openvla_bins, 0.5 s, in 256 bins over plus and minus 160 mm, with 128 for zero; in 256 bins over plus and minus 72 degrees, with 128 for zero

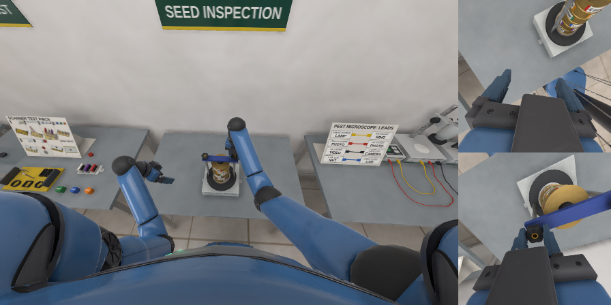R 31 19 828, 0 59 81, -97 -20 14, 34. L -321 111 764, 28 28 92, 75 53 -39, 94. Base. Camera 1756, 0 -59 -81

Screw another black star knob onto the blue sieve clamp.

128 130 131 128 137 140 0 128 128 128 128 128 128 255 128 128 128
